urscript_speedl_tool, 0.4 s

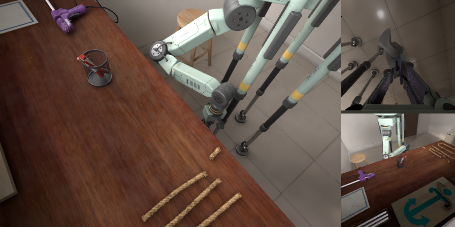R 253 815 463, -1 100 1, -98 -1 -22, 5. Camera 1312, 8 84 54, 100 -10 0

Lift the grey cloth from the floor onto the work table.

speedl(in_tool([-0.001, 0.000, -0.090, 0.00, 0.00, 0.00]), a=5)
rq_move(245)
